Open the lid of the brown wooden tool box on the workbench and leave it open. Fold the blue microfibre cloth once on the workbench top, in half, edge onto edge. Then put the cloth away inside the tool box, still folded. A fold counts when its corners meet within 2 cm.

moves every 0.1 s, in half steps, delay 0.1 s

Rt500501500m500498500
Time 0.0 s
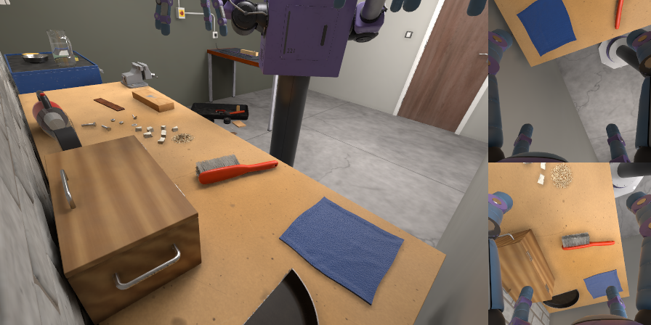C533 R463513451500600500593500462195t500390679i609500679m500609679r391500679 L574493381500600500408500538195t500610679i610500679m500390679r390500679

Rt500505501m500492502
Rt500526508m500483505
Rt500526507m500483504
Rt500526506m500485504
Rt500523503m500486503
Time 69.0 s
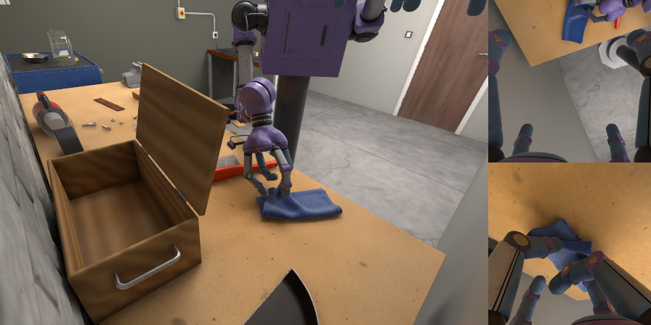C533 R528608387521585451592500539036t500471679i477500638m500527680r428500679 L574493381500600500408500538195t500610679i610500679m500390679r390500679

hold
hold
R503508499
R505514498
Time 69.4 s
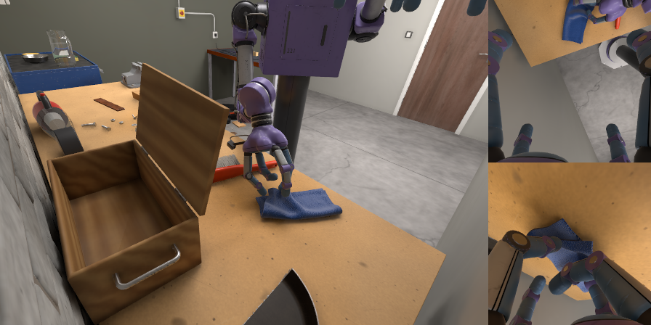C533 R528608387520585451592500539039t500471679i477500638m500530679r428500679 L574493381500600500408500538195t500610679i610500679m500390679r390500679

R506516496
R504514497
R503510499
hold
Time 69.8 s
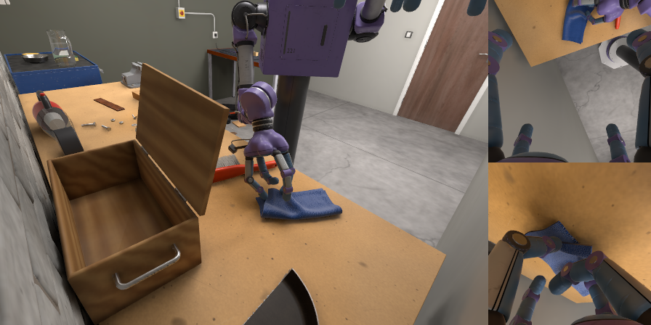C533 R529611386521585451592500539039t500471679i477500638m500530679r428500679 L574493381500600500408500538195t500610679i610500679m500390679r390500679

hold
hold
Rt500510501m500493500
hold
Rt500511500m500493500
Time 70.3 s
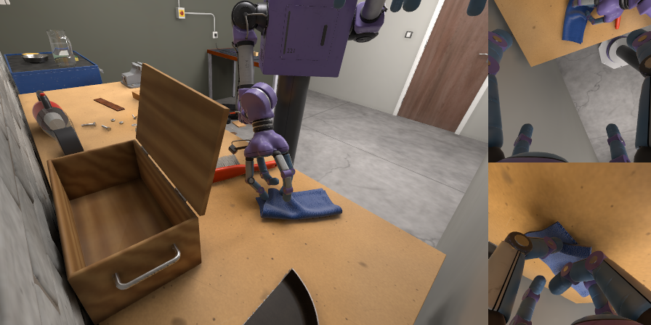C533 R529611386521585451592500539032t500475680i477500638m500527679r428500679 L574493381500600500408500538195t500610679i610500679m500390679r390500679

Rt500513498m500493500
Rt500514496m500493500
Rt500513496m500493500
Rm500492499
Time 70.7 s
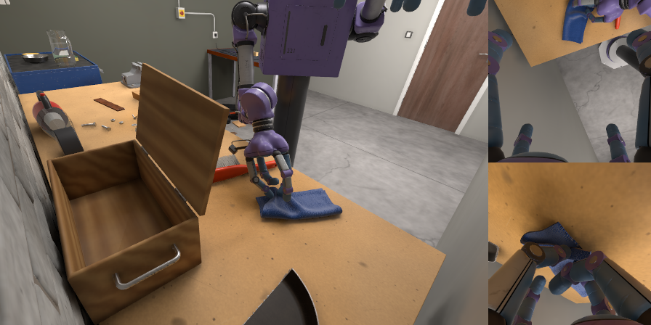C533 R529611386521585451592500539008t500492677i477500638m500519679r428500679 L574493381500600500408500538195t500610679i610500679m500390679r390500679

Rm500491497
Rm500489496
Rm500488495
hold
Rt500503498m500488494
hold
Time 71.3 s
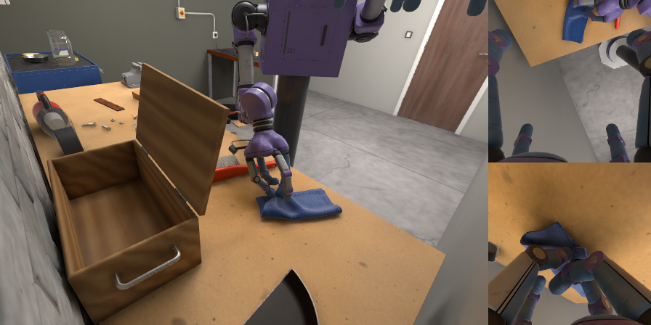C533 R529611386521585451592500539001t500493677i477500638m500514680r428500679 L574493381500600500408500538195t500610679i610500679m500390679r390500679

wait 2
R499488497
R499476497
R499468493
R499466488
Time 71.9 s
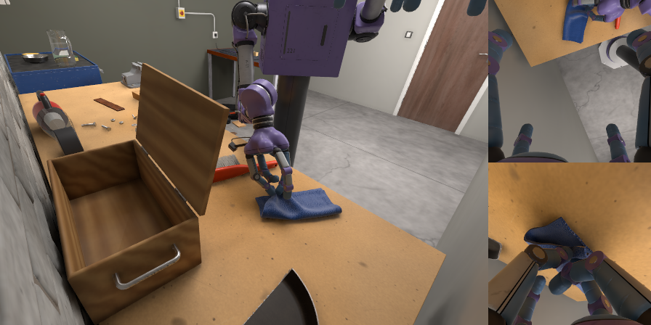C533 R529608386521585451592500539001t500493677i477500638m500514680r428500679 L574493381500600500408500538195t500610679i610500679m500390679r390500679

R498468486
R498474486
R500486491
hold
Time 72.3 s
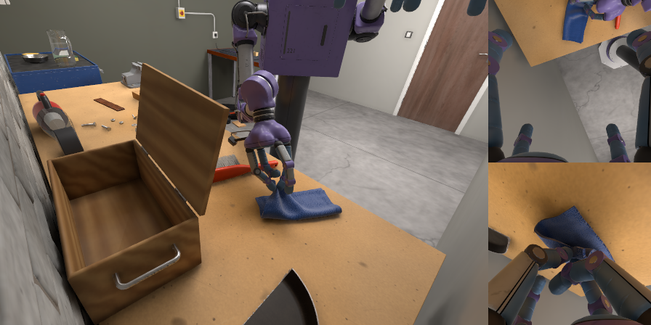C533 R528602383520585451592500539001t500493677i477500638m500514680r428500679 L574493381500600500408500538195t500610679i610500679m500390679r390500679

hold
hold
hold
hold
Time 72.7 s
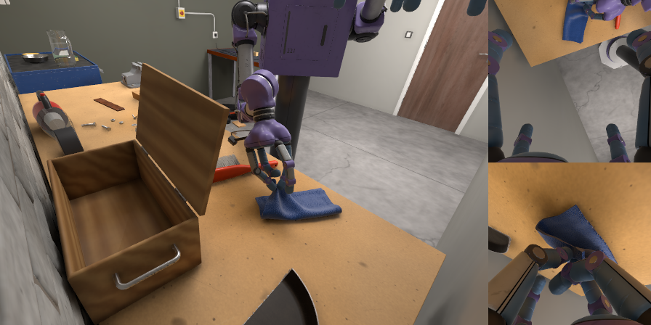C533 R529602383520585451592500539001t500493677i477500638m500514680r428500679 L574493381500600500408500538195t500610679i610500679m500390679r390500679

hold
Rt500491500m500507501
hold
Rt500491500m500507501
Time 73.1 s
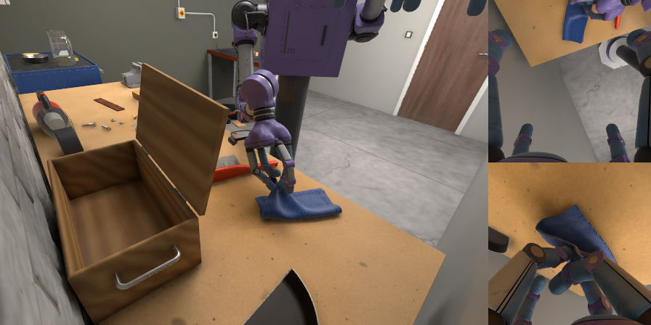C533 R529602383521585451592500539006t500489677i477500638m500515679r428500679 L574493381500600500408500538195t500610679i610500679m500390679r390500679

Rt500489501m500507500
Rt500487502m500507500
Rt500488502m500507500
Rm500507500
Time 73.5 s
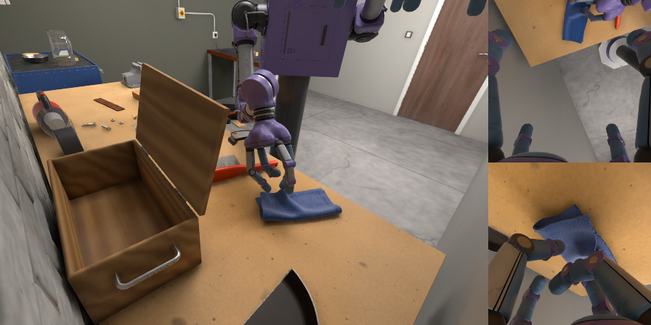C533 R529602383521585451592500539030t500475678i477500638m500524680r428500679 L574493381500600500408500538195t500610679i610500679m500390679r390500679

Rm500505499
hold
hold
hold
R514500502500494500500
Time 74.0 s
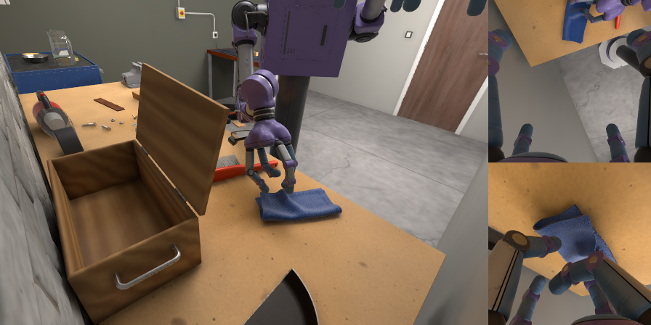C533 R529602383521585451592500539040t500470679i477500638m500530679r428500679 L574493381500600500408500538195t500610679i610500679m500390679r390500679

R529502505500488500500
R543504507500482500500
R549508508500480500500
R545514508500480500500
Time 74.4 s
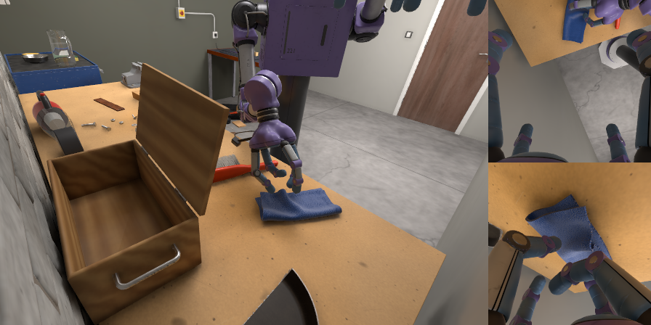C533 R534602384524585453589500546040t500470679i477500638m500530679r428500679 L574493381500600500408500538195t500610679i610500679m500390679r390500679

R532520507501484498500
R508528502501490498500
R490534497
R478528494500502500500
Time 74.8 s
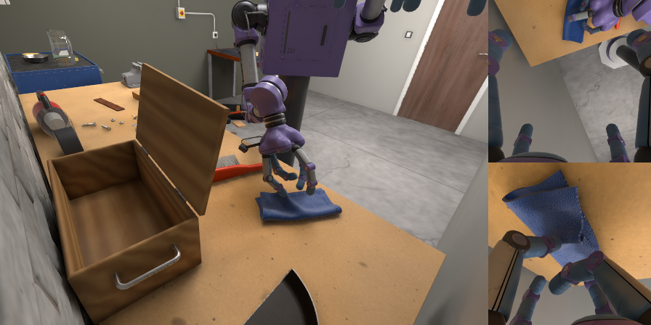C533 R541607385530585456583500556040t500470679i477500638m500530679r428500679 L574493381500600500408500538195t500610679i610500679m500390679r390500679

R470518492500506500500
R466508493500508500500
R463504493500508500500
R463500493500508500500
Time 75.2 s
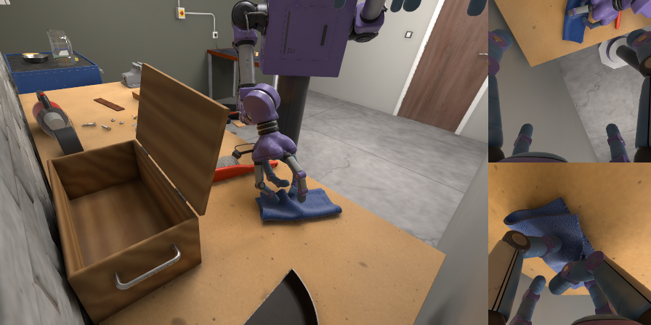C533 R535611384528585456584500554040t500470679i477500638m500530679r428500679 L574493381500600500408499538195t500610679i610500679m500390679r390500679

R466500493500508500500
R466500493500508500500
R469500494500506500500
R482500496
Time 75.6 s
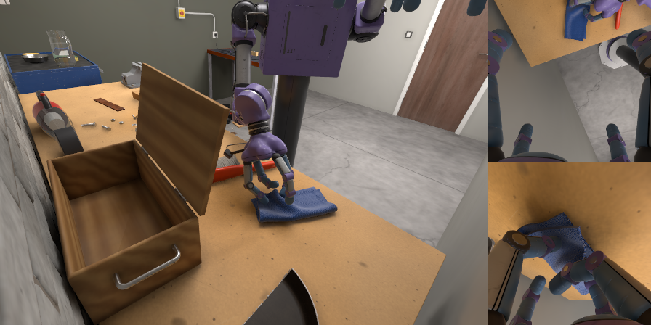C533 R528611382526585454587500548040t500470679i477500638m500530679r428500679 L574493381499600500408499538195t500610679i610500679m500390679r390500679

R494500499
hold
hold
hold
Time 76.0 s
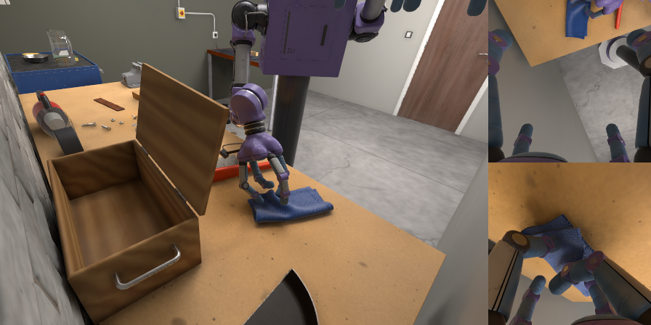C533 R525611382525585454588500547040t500470679i477500638m500530679r428500679 L574493381500600500408500538195t500610679i610500679m500390679r390500679

R504486500500504500500
R508472502500506500500
R519464502499510502500
R527468504500512500500
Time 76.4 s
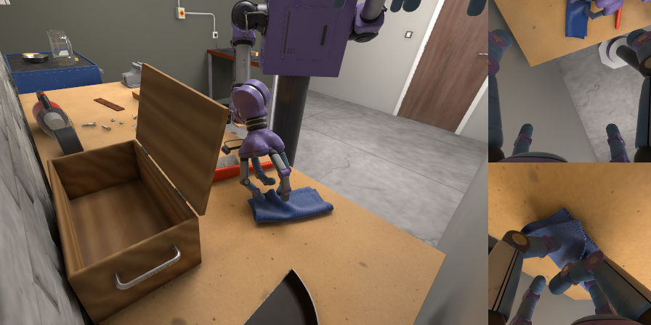C533 R526607382524585453590500545040t500470679i477500638m500530679r428500679 L574493381500600500408500538195t500610679i610500679m500390679r390500679

R531476506500514500500
R527484504500512500500
R519492502
hold
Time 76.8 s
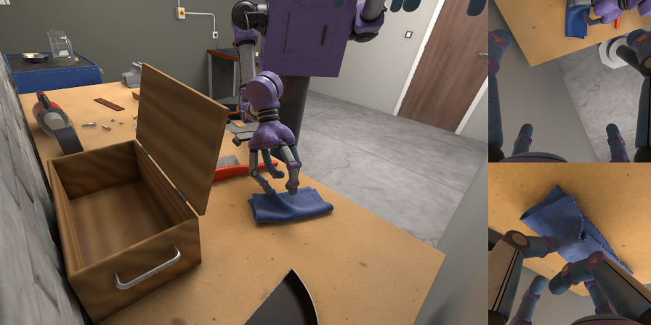C533 R532603383520585451593500537040t500470679i477500638m500530679r428500679 L574493381500600500408500538195t500610679i610500679m500390679r390500679

hold
hold
Rt500488499m500507499
Rm500508500
Rt500486500m500516505
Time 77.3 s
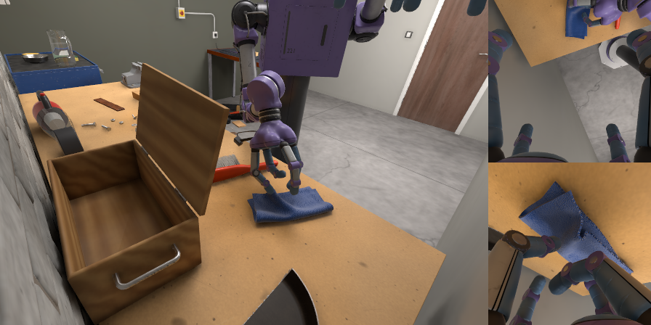C533 R532603383520585451593500536043t500468679i477500638m500531679r428500679 L574493381500600500408500538195t500610679i610500679m500390679r390500679

Rt500491500m500516504
Rm500516504
Rt500498500m500514502
Rm500514501
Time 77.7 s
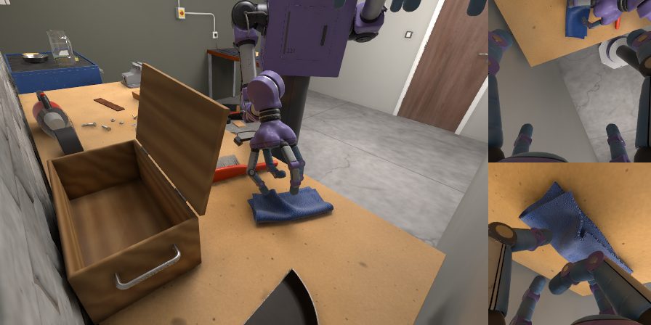C533 R532603383520585451593500537076t500453678i477500638m500549683r428500679 L574493381500600500408500538195t500610679i610500679m500390679r390500679

Rm500513500
Rm500512499
Rm500512499
Rm500512499
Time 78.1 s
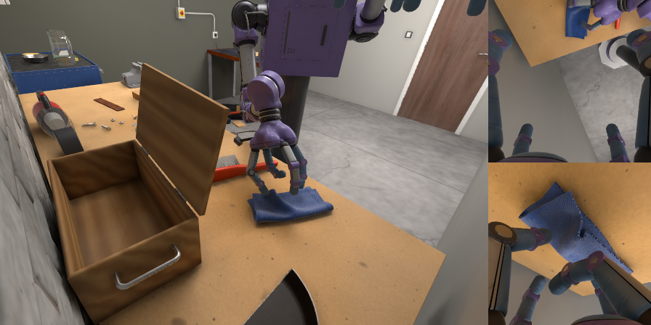C533 R532603383520585451593500537092t500453679i477500638m500565684r428500679 L574493381500600500408500538195t500610679i610500679m500390679r390500679

Rm500512499
Rm500512498
R500508500m500511498
R500520500m500511497
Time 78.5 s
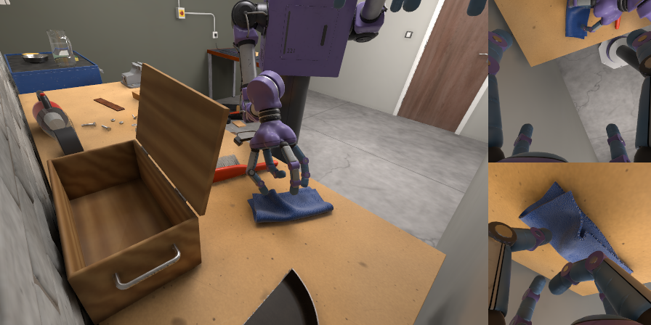C533 R532603383520585451593500537106t500453679i477500638m500579682r428500679 L574493381500600500408500538195t500610679i610500679m500390679r390500679

R500530500m500510497
R500532500
R500530500m500504499
R499528502
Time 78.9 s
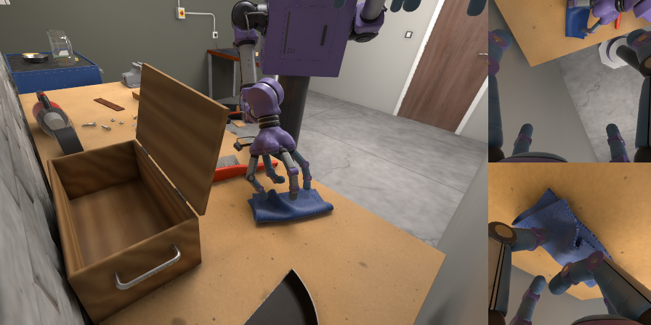C533 R532608383520585451593500537118t500453679i477500638m500591679r428500679 L574493381500600500408500538195t500610679i610500679m500390679r390500679

R499520502
R500508500
hold
hold
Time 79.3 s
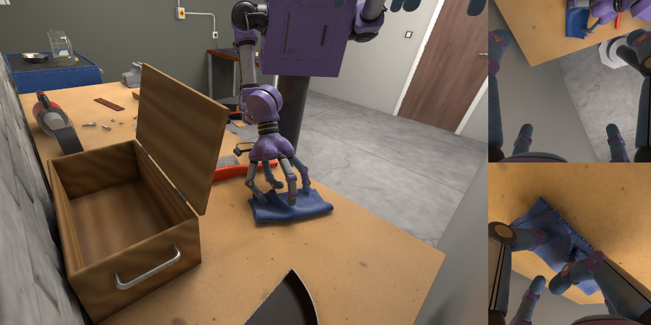C533 R532612383520585451593500537119t500453679i477500638m500592679r428500679 L574493381500600500408500538195t500610679i610500679m500390679r390500679

Rt500481500m500503501
hold
Rt500483500m500503501
Rm500505500
Rm500505500
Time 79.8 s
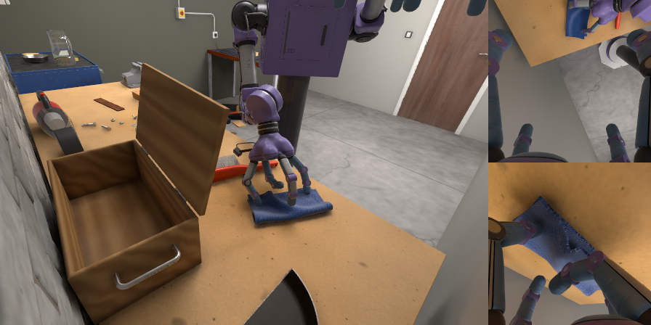C533 R532612383520585451593500537140t500435679i477500638m500595680r428500679 L574493381500600500408500538195t500610679i610500679m500390679r390500679

Rm500505500
Rm500505500
Rm500505499
Rm500506499
Rm500505499
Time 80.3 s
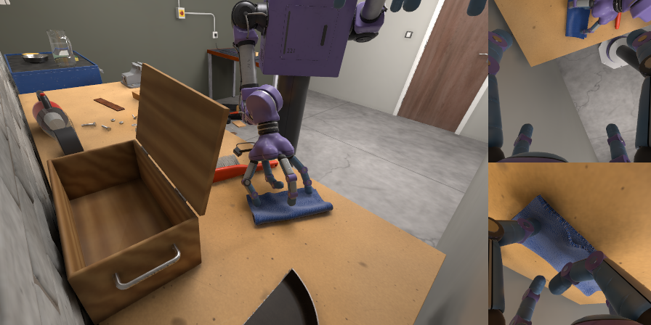C533 R532612383520585451593500537149t500433679i477500638m500602680r428500679 L574493381500600500408500538195t500610679i610500679m500390679r390500679

hold
hold
R500488500
R499474497500502500500
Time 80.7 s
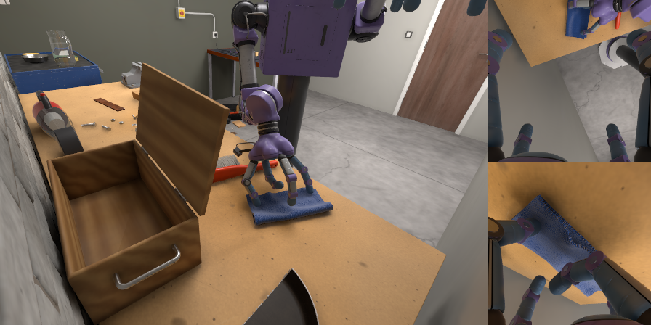C533 R532612383520585451593500537153t500433679i477500638m500606679r428500679 L574493381500600500408500538195t500610679i610500679m500390679r390500679

R491464491
R482464482500502500500
R469470472500506500500
R464476465500506500500
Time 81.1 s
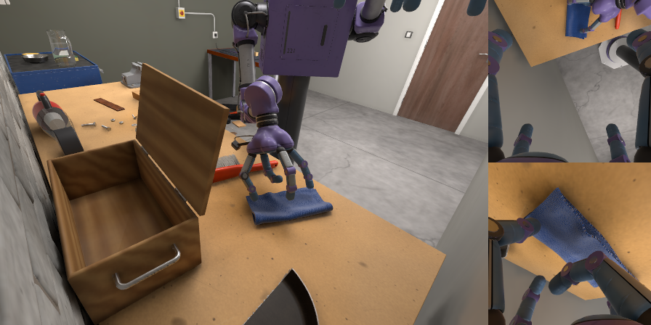C533 R529605380519585450594500535154t500433679i477500638m500607679r428500679 L574493381500600500408500538195t500610679i610500679m500390679r390500679

R466484468500506500500
R475488477
R488494488
hold
